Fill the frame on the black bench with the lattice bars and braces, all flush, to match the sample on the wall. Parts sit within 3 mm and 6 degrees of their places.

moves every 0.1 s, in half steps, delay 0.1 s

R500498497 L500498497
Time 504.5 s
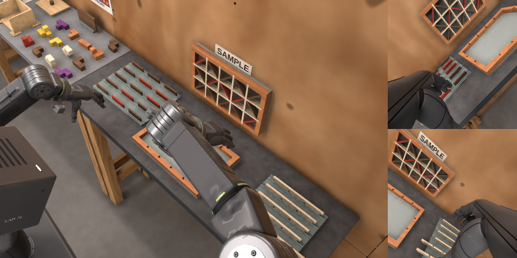C551 R507677378500600500578500563081t513490603i518589604m503589605r489590602l476588586e522630294 L421719444500600500422500438081t513510603i518411604m503410605r489410602l476412586e343706398

B504504504
B512514514
B521526526
B527533533
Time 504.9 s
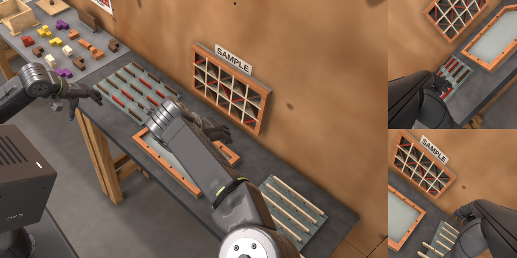C551 R505676386500600501576500565081t513490603i518589604m503589605r489590602l476588586e522630304 L417717449500600500424500435081t513510603i518411604m503410605r489410602l476412586e340706402

B527532532
B520523523
hold
hold
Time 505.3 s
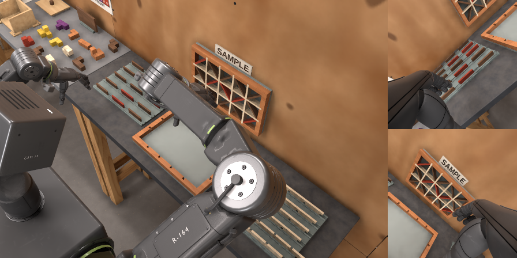C551 R499677409500600499571501570081t513490603i518589604m503589605r489590602l476588586e522630323 L406720465500600499429499430081t513510603i518411604m503410605r489410602l476412586e334706409

R503494476
hold
hold
hold
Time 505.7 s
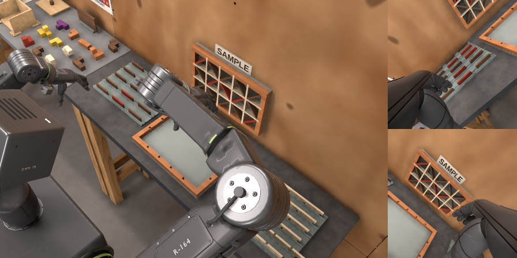C551 R499676405500600500571500570081t513490603i518589604m503589605r489590602l476588586e522630323 L407718462500600500428500430081t513510603i518411604m503410605r489410602l476412586e333706409

hold
hold
hold
hold
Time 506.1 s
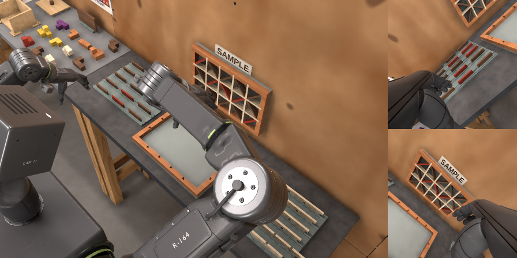C551 R499677405500600500571500570081t513490603i518589604m503589605r489590602l476588586e522630323 L407718463500600500428500430081t513510603i518411604m503410605r489410602l476412586e333706409

hold
hold
hold
hold
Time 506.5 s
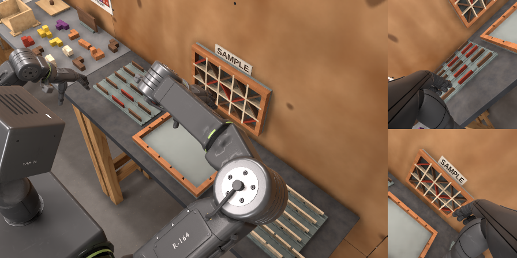C551 R499677406500600500571500570081t513490603i518589604m503589605r489590602l476588586e522630323 L407719463500600500428500430081t513510603i518411604m503410605r489410602l476412586e333706409

Rr500497501
Ri501500500m501500500r500480500l501490505
Ri502500500r501451484l504464503
Rm502500500r502450462l506447484
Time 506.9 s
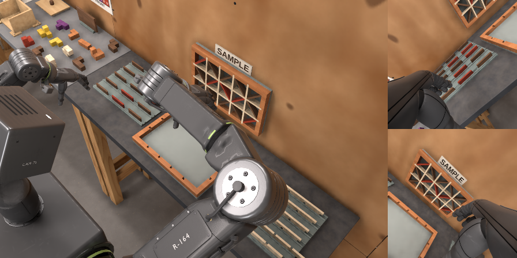C551 R499677405500600500571500570081t513490603i519589604m504589605r490565601l478574592e522630323 L407719463500600500428500430081t513510603i518411604m503410605r489410602l476412586e333706409

Rr502468457l505458462
Rr501491472l502482463
hold
Rl500501493
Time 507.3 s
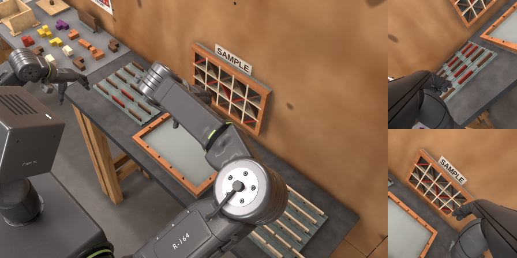C551 R499677405500600500571500570081t513489603i520589604m505589605r491534560l482532554e522630323 L407719463500600500428500430081t513510603i518411604m503410605r489410602l476412586e333706409

Rr500500498
Lr500503501
Rr500500498 Li501500500m501500500r500520500l501510505
Rr500500498 Li502500500r501549484l504536503
Lm502500500r502551462l506553484
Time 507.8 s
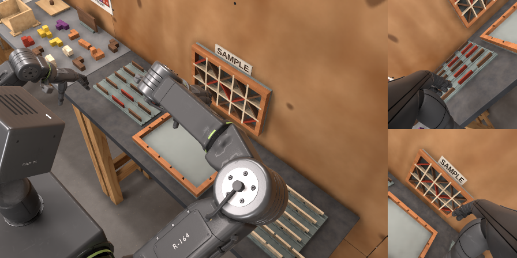C551 R499677405500600500571500570081t513489603i520589604m505589605r491533557l482533550e522630323 L407719463500600500428500430081t513510603i518411604m504410605r489416603l477414587e333706409

Lr502532458l505542462
Ll502518465
Ll500501480
Ll500499493
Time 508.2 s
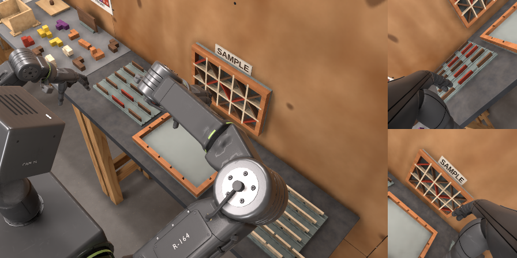C551 R499677405500600500571500570081t513489603i520589604m505589605r491533556l482533550e522630323 L407719463500600500429500430081t513510603i520411604m505410605r491466561l482468558e333706409

Lr500500496l500500496
L504500496500502500500
L512502495499506499500r500500498e507504507
L526506493496512496500r500500499e515508514
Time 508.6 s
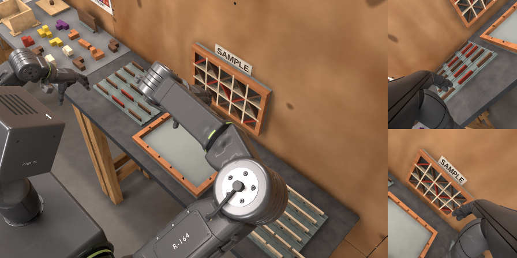C551 R499677405500600500571500570081t513489603i520589604m505589605r491533556l482533550e522630323 L407719463500600500428500430081t513511603i520411604m505410605r492467557l482467550e333706409

L540510491493518495500e522512521
L556512490491524492500e530512530
L569514487491532492500e538514536
L580514482491538490500e545514541
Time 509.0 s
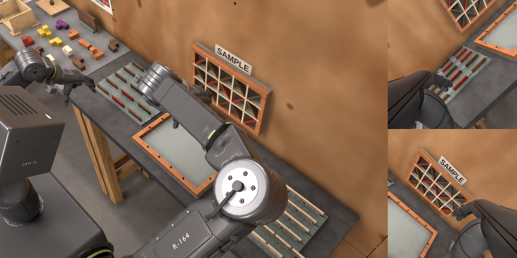C551 R499677405500600500571500570081t513489603i520589604m505589605r491533556l482533550e522630323 L414721462503600495421499438081t513511603i520411604m505410605r492467556l482467550e338707414

L590512478491544490500e550512547
L598508477489548488500e558508553
L602506473492552488500e562500557
L602502473493554490500
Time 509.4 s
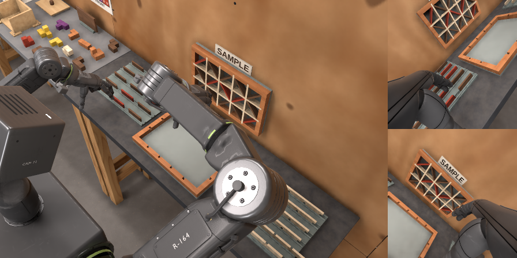C551 R499677405500600500571500570081t513489603i520589604m505589605r491533556l482533550e522630323 L428723459506599488409501459081t513511603i520411604m506410605r492467556l482467550e347708422

L601498472496554490500e566484559
L595494477499554493500e570472561
L586490479500552494500e565462557
L576488489504548496500e559452554
